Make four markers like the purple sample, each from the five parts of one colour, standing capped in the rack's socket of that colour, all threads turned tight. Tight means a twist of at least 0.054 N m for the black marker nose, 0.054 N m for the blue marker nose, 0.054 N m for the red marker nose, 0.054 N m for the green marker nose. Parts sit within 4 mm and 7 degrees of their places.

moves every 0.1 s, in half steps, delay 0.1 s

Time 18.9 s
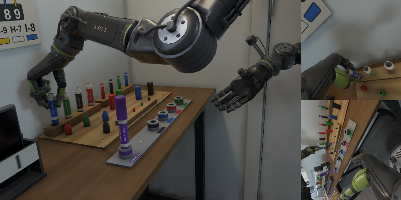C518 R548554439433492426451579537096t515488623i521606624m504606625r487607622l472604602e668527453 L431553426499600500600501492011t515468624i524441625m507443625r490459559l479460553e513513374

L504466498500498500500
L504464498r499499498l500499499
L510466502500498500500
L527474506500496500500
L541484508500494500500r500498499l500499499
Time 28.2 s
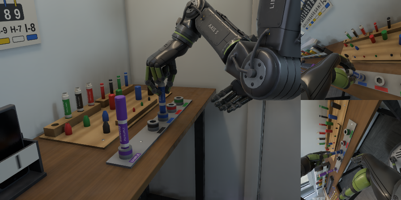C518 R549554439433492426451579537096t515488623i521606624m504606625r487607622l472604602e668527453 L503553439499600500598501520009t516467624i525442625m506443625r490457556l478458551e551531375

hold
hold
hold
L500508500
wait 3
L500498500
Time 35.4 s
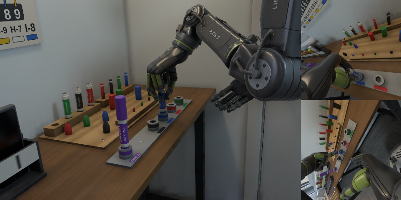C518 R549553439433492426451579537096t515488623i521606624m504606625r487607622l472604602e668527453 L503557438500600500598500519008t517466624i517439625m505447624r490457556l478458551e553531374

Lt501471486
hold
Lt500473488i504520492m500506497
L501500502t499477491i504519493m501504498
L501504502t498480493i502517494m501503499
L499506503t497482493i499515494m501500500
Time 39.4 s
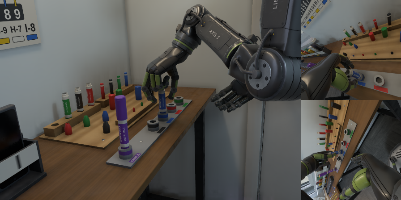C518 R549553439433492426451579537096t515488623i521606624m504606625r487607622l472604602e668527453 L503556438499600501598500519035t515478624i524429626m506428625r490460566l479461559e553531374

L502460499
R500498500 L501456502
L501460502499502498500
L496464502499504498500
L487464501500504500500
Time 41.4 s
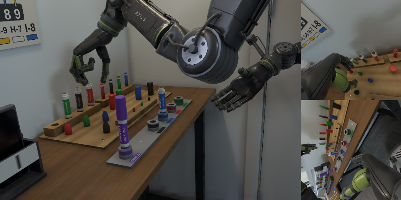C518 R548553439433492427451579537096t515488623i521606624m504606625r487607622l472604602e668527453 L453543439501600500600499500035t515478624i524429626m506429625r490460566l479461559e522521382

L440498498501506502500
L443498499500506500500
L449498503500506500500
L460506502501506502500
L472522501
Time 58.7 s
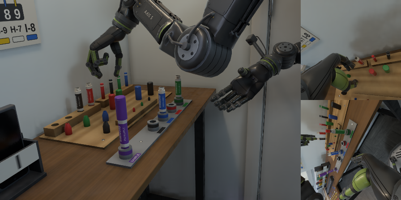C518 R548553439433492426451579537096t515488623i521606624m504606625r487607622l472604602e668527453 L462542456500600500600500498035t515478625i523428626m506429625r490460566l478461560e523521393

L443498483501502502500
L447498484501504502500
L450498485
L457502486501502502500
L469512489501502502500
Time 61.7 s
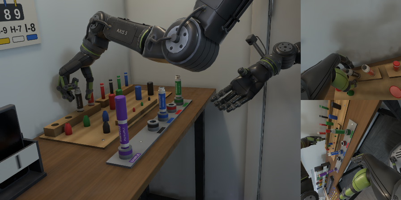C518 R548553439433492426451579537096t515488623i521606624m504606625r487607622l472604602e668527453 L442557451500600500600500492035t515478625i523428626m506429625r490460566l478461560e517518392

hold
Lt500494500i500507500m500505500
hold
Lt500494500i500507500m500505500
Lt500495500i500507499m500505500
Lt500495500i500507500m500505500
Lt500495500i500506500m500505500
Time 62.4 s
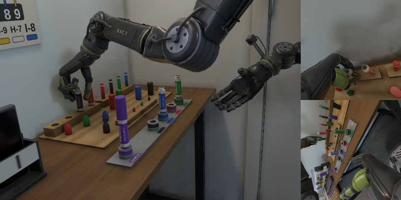C518 R548553439433492426451579537096t515488623i521606624m504606625r487607622l472604602e668527453 L442557451500600500600500492020t515471625i523437626m506435625r490460566l478461560e517518392

Lt500497500i500501500m500505500
Lt500500499m500505500
Lm500505500
Lt501494499i500504499m500501499
Lt501486497i499507498m500502498r500500498l501500498
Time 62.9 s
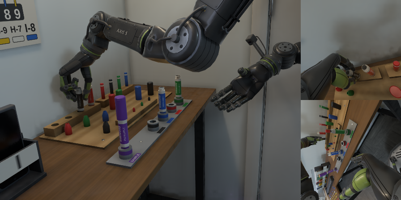C518 R548553439433492426451579537096t515488623i521606624m504606625r487607622l472604602e668527453 L442557451500600500600500492014t515470624i524440626m506442626r490460566l478461560e517518392

Lt502481495i499509497m500504497r500500497
Lt502484495m500506497l501500497
L502494499r500500497
L502486499i498509497m500507497r500500497l501500497
L503478501i497510497
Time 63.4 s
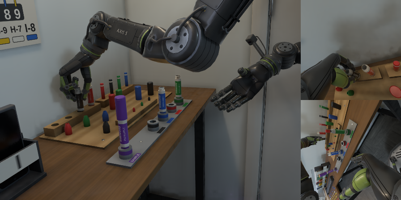C518 R548553439433492426451579537096t515488623i521606624m504606625r487607622l472604602e668527453 L442557451500600500600500492010t514466624i525441626m506441625r490460562l479461557e517518392

L503472501t503485495r500500497l500500498
L503470501t503484495l500500498
L503468503i498510496r500499497l500500498
L503464501m499508497l500499498
L504462498t503483494i498511496r500499498
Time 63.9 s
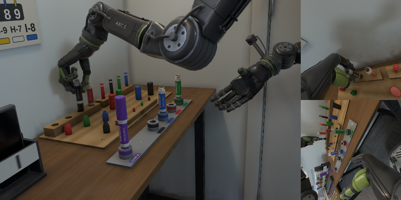C518 R548553439433492426451579537096t515488623i521606624m504606625r487607622l472604602e668527453 L442550452500600500600500492010t514466624i524441626m507441625r490459558l479461553e516517392

L512466493l500499499
L527476486498502501500r499499499l500499499
L541486480
L550492474
L553496472t504482494m500508496r500499499l500499499
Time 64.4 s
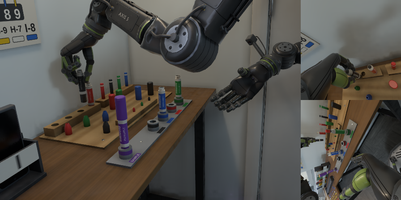C518 R548553439433492426451579537096t515488623i521606624m504606625r487607622l472604602e668527453 L447544449500600500600500491010t514466624i524441626m506442625r490458557l478459551e517518389

L557498471500502500500t504480493i497512496m500509496
L562500471r500499499e528514455
L561502469499502498500
L561502469
L563500468500502500500
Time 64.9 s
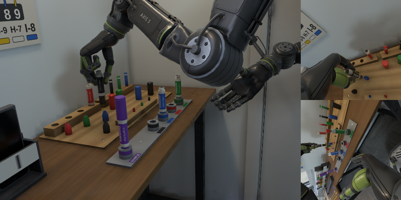C518 R548553439433492426451579537096t515488623i521606624m504606625r487607622l472604602e668527453 L464544440500600500599500490010t515466624i524441626m507442625r490457556l478458551e528523375

L563500468500502500500
L561500469
L562500471499502498500
L560500472
L553500472
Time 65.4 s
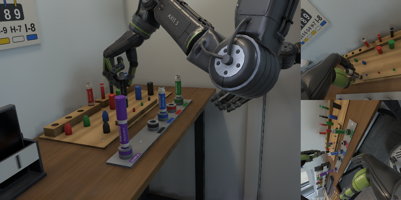C518 R548553439433492426451579537096t515488623i521606624m504606625r487607622l472604602e668527453 L479544432499600500599501488010t515466624i524441626m507442625r490457556l478458551e537525366

L550500474500502500500
L544508476
L539518479e531494465
L533526486
L524526490498502501500
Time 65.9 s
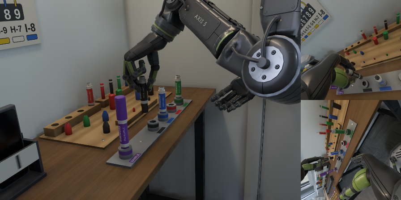C518 R549553439433492426451579537096t515488623i521606624m504606625r487607622l472604602e668527453 L492547424499600500599501487010t515466624i524441626m507442625r490457556l478458551e547525355

L515520495
L506510499
hold
hold
hold
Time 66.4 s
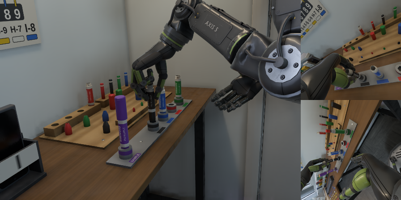C518 R549553439433492426451579537096t515488623i521606624m504606625r487607622l472604602e668527453 L496551423499600500599501486010t515466624i524441626m507442625r490457556l478458551e551524352

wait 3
L499500503
hold
Lt503481494i498513495
hold
hold
L503498501500494500500
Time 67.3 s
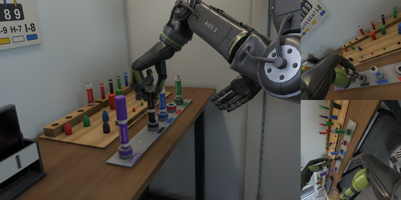C518 R549553439433492426451579537096t515488623i521606624m504606625r487607622l472604602e668527453 L495551423499600500599501486010t515467625i524441626m507442625r490457556l478458551e551524352

L503498501500482500500
L503498503500474500500
L503500503500472500500
L501502502500478500500
L501506502
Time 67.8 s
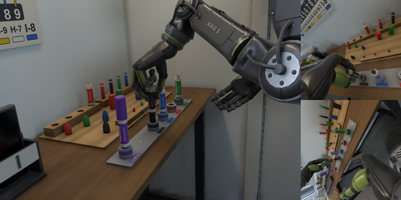C518 R549553439433492426451579537096t515488623i521606624m504606625r487607622l472604602e668527453 L496551423499600500600501503010t515467625i524442626m507442625r490457556l478458551e554527358

L501508502
L503508501
L503508501
L501510502
L501510502
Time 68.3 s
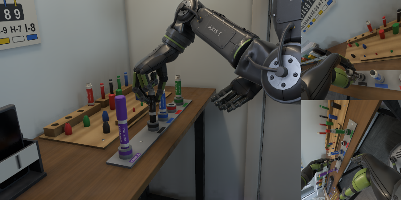C518 R549553439433492426451579537096t515488623i521606624m504606625r487607622l472604602e668527453 L496553423499600500600501508010t515467625i524442626m507442625r490457556l478458551e555528360

L501510502
L501508502
L501508502
L501510502
L501510502
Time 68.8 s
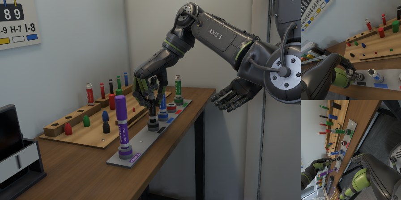C518 R549553439433492426451579537096t515488623i521606624m504606625r487607622l472604602e668527453 L496556423499600500600501508010t515467625i524442626m507442625r490457556l478458551e556528359

L501506502
L501504502
L501498502
hold
hold
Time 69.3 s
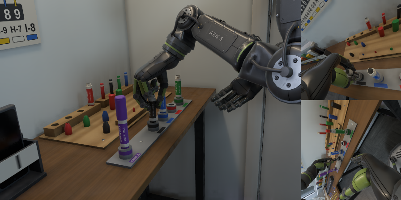C518 R549553439433492426451579537096t515488623i521606624m504606625r487607622l472604602e668527453 L496557423499600500600501508010t515467625i524442626m507442625r490457556l478458551e556528359

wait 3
Lt502487496i498508497m499505497
Lt501497499i500502499m500501499
Lt500502500i500498500m500498500
Lt500504500i500497500m501496500
Lt500506500i500493500m500493500r500500501l500500501
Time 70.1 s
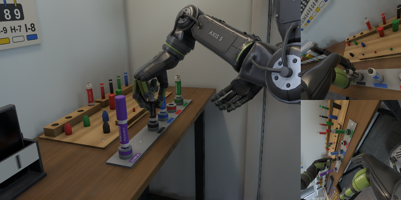C518 R549553439433492426451579537096t515488623i521606624m504606625r487607622l472604602e668527453 L496557423499600500600501508012t515468625i525440626m506441625r490457556l478458551e556528359

Lt500511499i499487499m500487500r500501504l500502504
Lt500508500i499490500m500490501r500503505l500501503
Lt500504500i499495500m500495500r500502506l500501504
Lr500500504
Lr500500504l501502504
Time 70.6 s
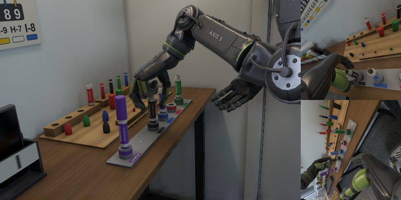C518 R549553439433492426451579537096t515488623i521606624m504606625r487607622l472604602e668527453 L496557423499600500600501507035t515478624i524428625m507429625r490460562l478459555e556528359

Lr500500502
Lr500500502l501501503
Lr500500502
hold
hold
L501488502
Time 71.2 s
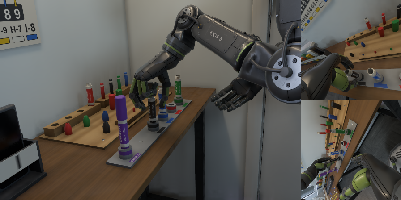C518 R549553439433492426451579537096t515488623i521606624m504606625r487607622l472604602e668527453 L496557423499600500600501507034t515478625i524428625m507429625r490460566l479461559e556528359

L500476500
L500464500
L500458500
L500458500
L499460503
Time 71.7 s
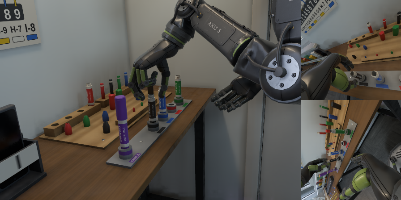C518 R549553439433492426451579537096t515488623i521606624m504606625r487607622l472604602e668527453 L496549423499600500600501508034t515478625i524428625m507429625r490460566l479461559e555528360

L491462510500502500500
L483466516
L472478525499502498500
L460492533499504498500
L454498540500504500500e457498536
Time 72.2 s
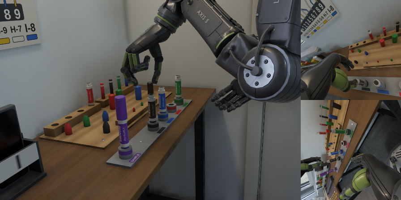C518 R549553439433492426451579537096t515488623i521606624m504606625r487607622l472604602e668527453 L491542427500600500600500506034t515478625i524428625m507429625r490460566l479461559e548529367

L451496543500504500500e455494537
L449496544500504500500e458494540
L447498545
L448498546501504502500
L449496548501504502500
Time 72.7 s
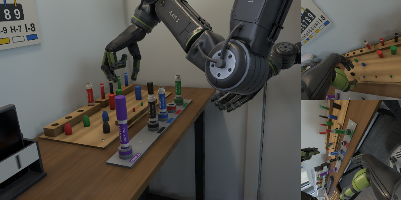C518 R548553439433492427451579537096t515488623i521606624m504606625r487607622l472604602e668527453 L477541439500600500600500502034t515478625i524428625m507429625r490460566l479461559e536527378

L446496547500504500500
L445498548500504500500
L446498547501504502500
L450498546501504502500
L453496542501504502500
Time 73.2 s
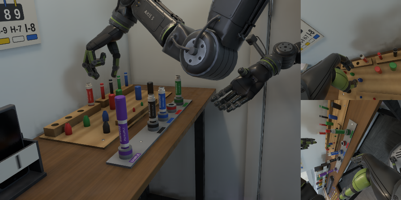C518 R548553439433492427451579537096t515488623i521606624m504606625r487607622l472604602e668527453 L460541453500600499600500498034t515478625i524428625m507429625r490460566l479461559e524522394

L455494541501504502500
L456496539501504502500
L459500535
L470516526500502500500
L479530518500504500500
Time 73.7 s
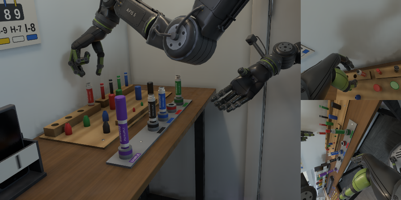C518 R548553439433492427451579537096t515488623i521606624m504606625r487607622l472604602e668527453 L449542462500600499600500495034t515478625i524428625m507429625r490460566l479461559e519517402

L491536508
L499530503503502501500
L502518499
L502504499501500502500
hold
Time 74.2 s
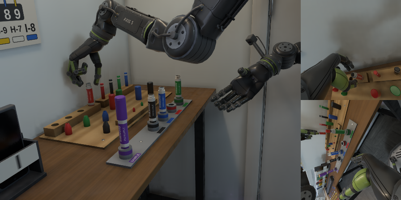C518 R548553439433492426451579537096t515488623i521606624m504606625r487607622l472604602e668527453 L447550464501600500600499493034t515478625i524428625m507429625r490460566l479461559e518516404

hold
hold
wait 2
L505496496e495498493
hold
hold
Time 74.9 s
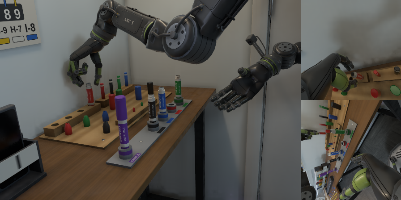C518 R548553439433492427451579537096t515488623i521606624m504606625r487607622l472604602e668527453 L447550464500600500600500493034t515478625i524428625m507429625r490460566l479461559e518516403

hold
L502502499
L502506499
L502512499
L502514499
L504516498500502500500
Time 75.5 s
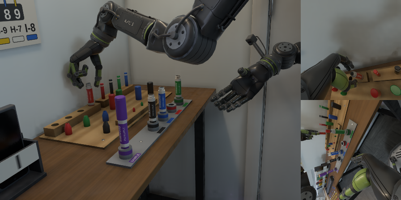C518 R548553439433492426451579537096t515488623i521606624m504606625r487607622l472604602e668527453 L447552464500600500600500493034t515478625i524428625m507429625r490460566l479461559e519517402

L502514499
L502512499
L502510499
hold
hold
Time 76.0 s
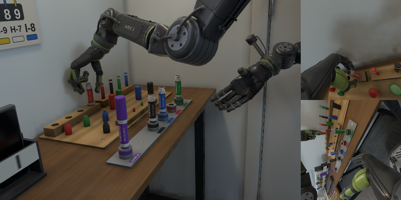C518 R548553439433492426451579537096t515488623i521606624m504606625r487607622l472604602e668527453 L447556464500600500600500492034t515478625i524428625m507429625r490460566l479461559e519517402

hold
Lt500494500i500505500m500504500
hold
Li500505500m500504500
Lt500495500i500505500m500504500
Lt500495500i500505500m500504500
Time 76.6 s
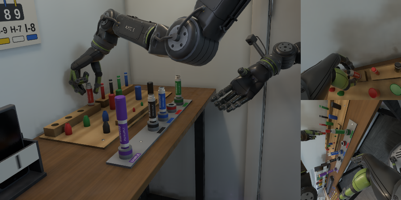C518 R548553439433492426451579537096t515488623i521606624m504606625r487607622l472604602e668527453 L447556464500600500600500492025t515473625i524433625m507433625r490460566l479461559e519517402

Li500505500m500504500
Lt500495500i500506500m500504500
Lt500495500i500506500m500504501
Lt500500499i500500499m500504500
Lm500505500
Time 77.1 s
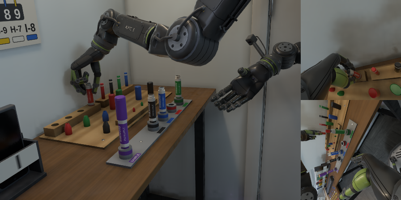C518 R548553439433492426451579537096t515488623i521606624m504606625r487607622l472604602e668527453 L447556464500600500600500492014t514468625i524439626m507439625r490460566l479461559e519517402

Lt501500499m500506499
Lt501498500i500501500m500500499
Lt501491498i499504499m500501498r500500499l500500499
L504498500t500488497i499505499m499501499r500500497l501500497
Lt500488497i499506499m499503499
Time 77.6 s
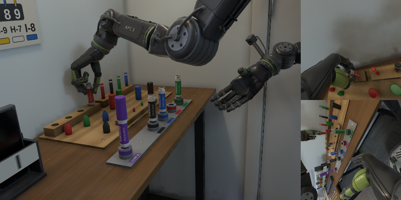C518 R548553439433492426451579537096t515488623i521606624m504606625r487607622l472604602e668527453 L447556464500600500600500492012t515468624i524439625m507442624r490460566l479461559e519517402

L504498500t501488497i499508498m499504499r500500497
Lt502488496i499509497m500505498r500500497l500500498
Lt502487496i498510497m500506498l500500498
L503498501i498510497r500500497l500499498
Lt502486495r500500497l501499498
